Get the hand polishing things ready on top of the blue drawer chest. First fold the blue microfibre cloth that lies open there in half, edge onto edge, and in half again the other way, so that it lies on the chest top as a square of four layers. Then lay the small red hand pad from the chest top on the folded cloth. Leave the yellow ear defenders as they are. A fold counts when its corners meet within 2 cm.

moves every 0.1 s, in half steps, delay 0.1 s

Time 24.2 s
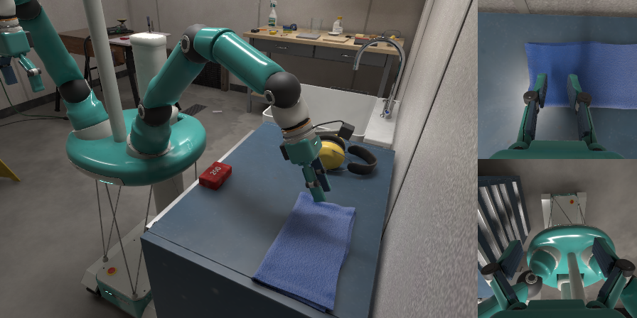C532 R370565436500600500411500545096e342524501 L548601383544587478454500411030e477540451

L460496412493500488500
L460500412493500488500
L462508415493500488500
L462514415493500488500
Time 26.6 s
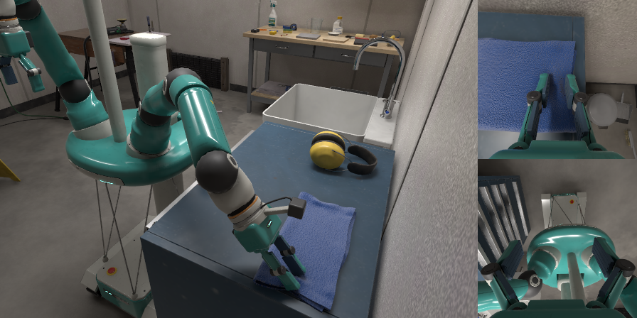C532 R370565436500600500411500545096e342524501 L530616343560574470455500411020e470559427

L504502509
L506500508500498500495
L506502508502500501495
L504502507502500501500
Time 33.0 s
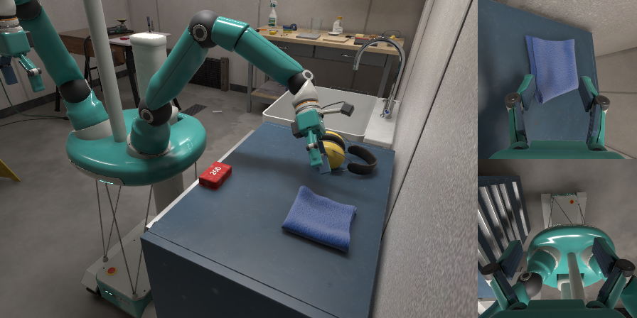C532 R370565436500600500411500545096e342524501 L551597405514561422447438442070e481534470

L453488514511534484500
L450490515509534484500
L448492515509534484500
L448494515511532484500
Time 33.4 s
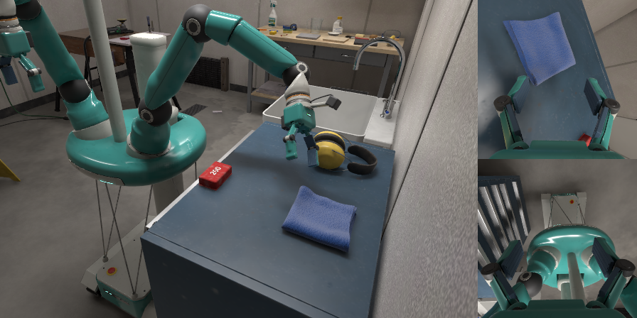C532 R370565436500600500411500545096e342524501 L541596408502566425427450454079e476531471

L446494516511532484500
L446494516511534484500
L446496516511534484500
L444498515509534484500
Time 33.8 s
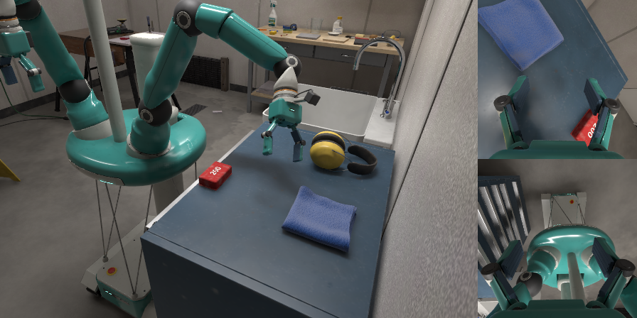C532 R370565436500600500411500545096e342524501 L529595411493572431412463471079e470527473

L443500517509534484500
L445502518511534484500
L443504517511534484500
L443506517511534484500
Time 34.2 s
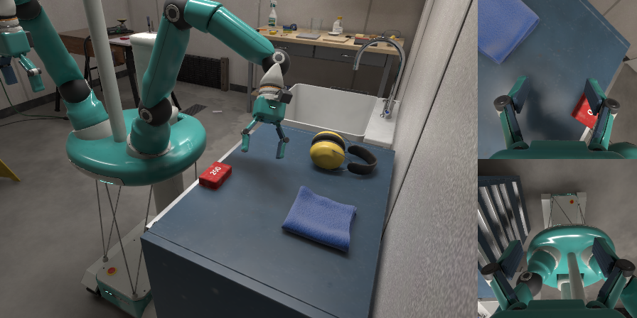C532 R370565436500600500411500545096e342524501 L517595415486578439403476492079e464524475

L441508517511534484500
L441512519511534484500
L441514519509532484500
L443514519509532484500
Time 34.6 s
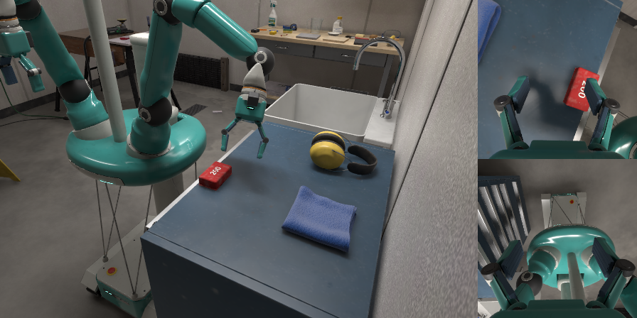C532 R370565436500600500411500545096e343524501 L504598419482584449402488516079e457521478

L443518519511532484500
L445524518511532484500
L454526514508526488500
L466520511505518491500
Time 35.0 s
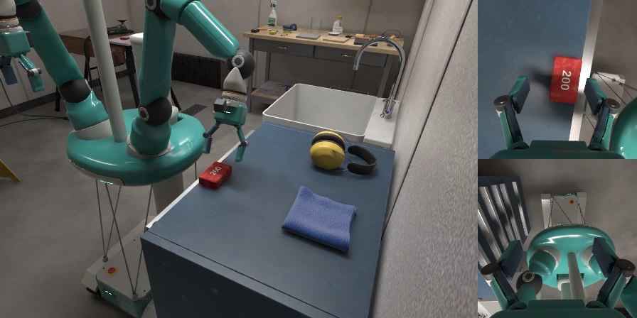C532 R370565436500600500411500545096e343524501 L492603422482589459407498538079e450519482

L481510507503510497500
hold
L500498500
L501498498500500500500
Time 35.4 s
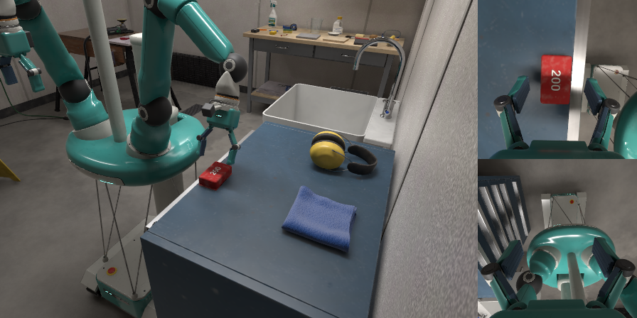C532 R370565436500600500411500545096e342524501 L488605423481591462410500544079e449518484

L500498500
L500502500
L500522500
L498544499
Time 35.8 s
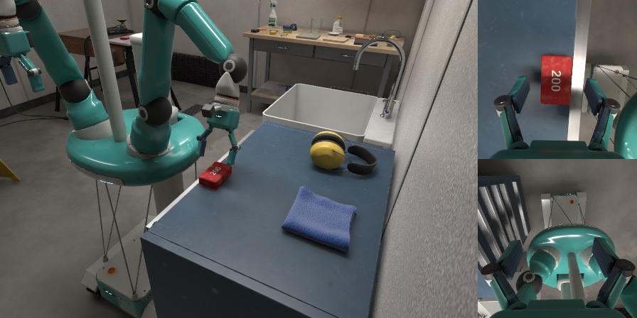C532 R370565436500600500411500545096e342524501 L488606423481591462410500544079e449518484

L498550499500502500500
L500542500
L500524500
hold
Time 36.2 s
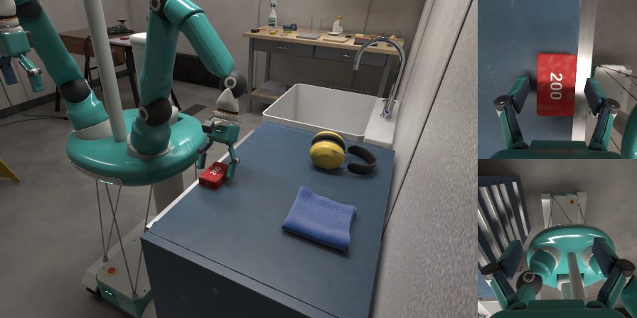C532 R370565436500600500411500545096e342524501 L488616423481591462411500545079e454520481

hold
L500496500500500500463
hold
hold
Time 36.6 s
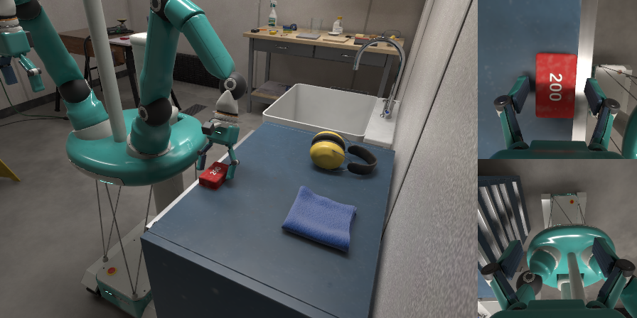C532 R370565436500600500411500545096e342524501 L488617423481591462411500545079e454520480

hold
hold
hold
hold
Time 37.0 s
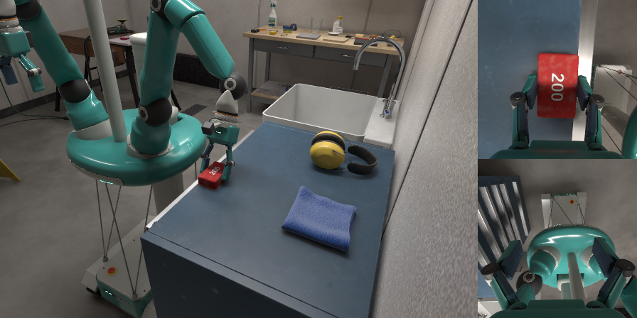C532 R370565436500600500411500545096e342524501 L488617423481591462411500545054e454520480

hold
hold
hold
L502466501
L504436499500498500500
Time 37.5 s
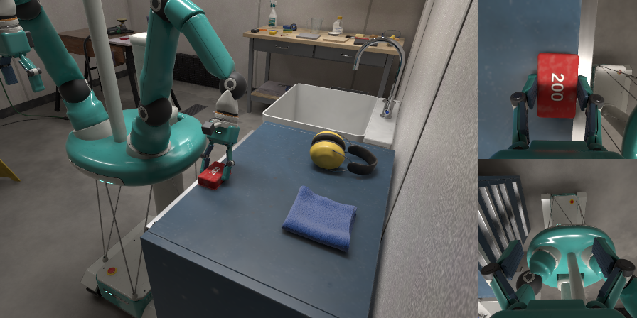C532 R370565436500600500411500545096e342524501 L488616423481591462411500545054e454520480

L514436494500486500500
L530452483500474500500
L540470476500466500500
L542480474500464500500
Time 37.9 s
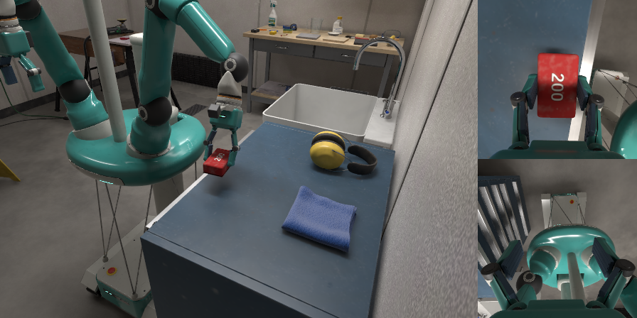C532 R370565436500600500411500545096e342524501 L493604420486591460405500532054e450519483

L544486475500464500500
L549486474498464499500
L551486475498464499500
L551486473500462500500
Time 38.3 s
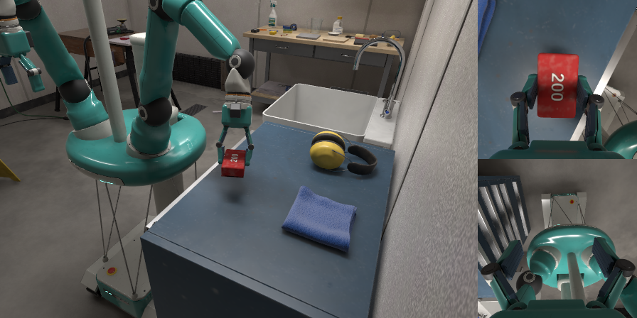C532 R370565436500600500411500545096e342524501 L503601415497591458400500506054e453519482

L552488471500462500500
L554490471500464500500
L556492472500464500500
L556494470501462498500
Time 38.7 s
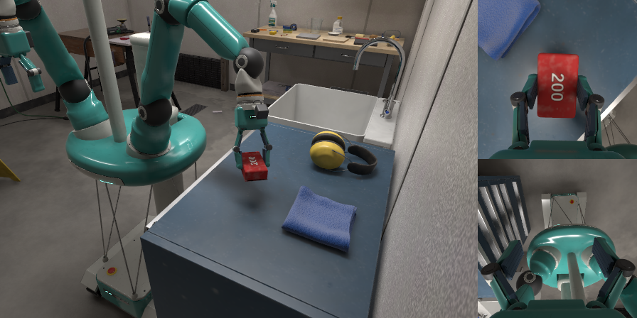C532 R370565436500600500411500545096e342524501 L514599409509591459402499478054e458521478

L554496469499462498500
L554498469498464499500
L556500470498464499500
L559502469500462500500
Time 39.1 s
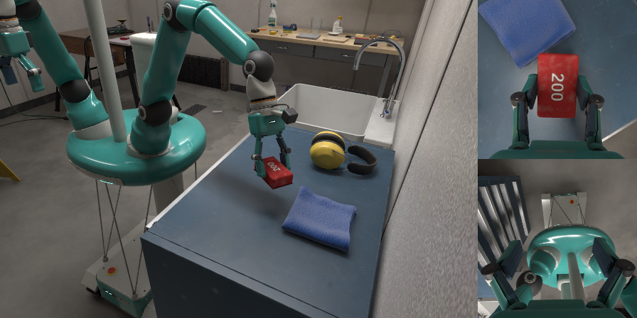C532 R370565436500600500411500545096e342524501 L526599402520591463412500452054e464524472

L559502469500462500500
L559504469501464498500
L559504469499464498500
L561506469498462499500
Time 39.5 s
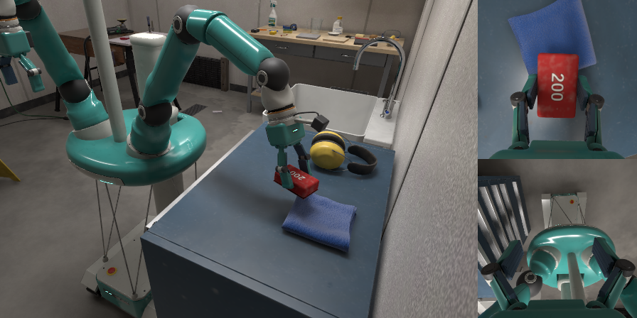C532 R370565436500600500411500545096e342524501 L539600395529591470429500430054e471531463

L561508469500464500500
L556512470500466500500
L546512476499472498500
L534508482499480498500
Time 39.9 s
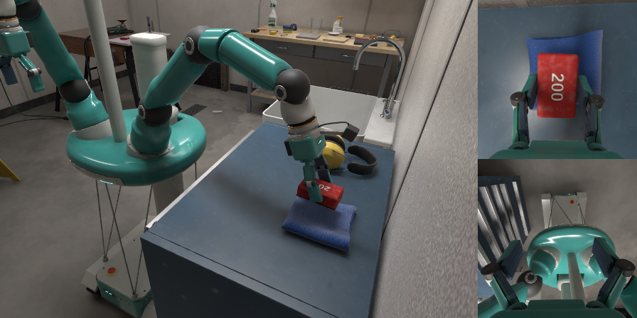C532 R370565436500600500411500545096e342524501 L551603388536591479450500414054e480541453

L517502490501490498500
hold
L500498500500500500500
hold
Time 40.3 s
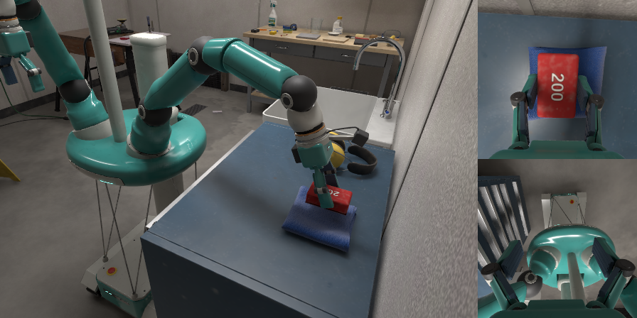C532 R370565436500600500411500545096e342524501 L555604386538591481456500410054e482546449

L501500502
L501514502
L501530504
L503534505
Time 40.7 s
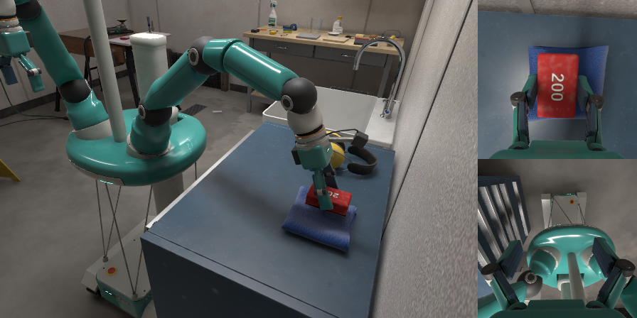C532 R370565436500600500411500545096e342524501 L555606387538591481456500410054e483546449

L503530505
L501516502
hold
hold
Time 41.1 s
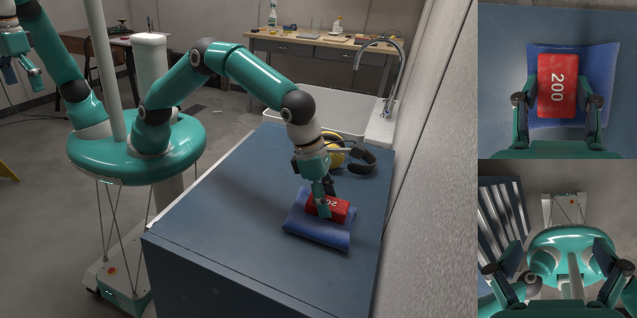C532 R370565436500600500411500545096e342524501 L555612387538591481456500410054e483547449

hold
L500500500500500500525
hold
hold
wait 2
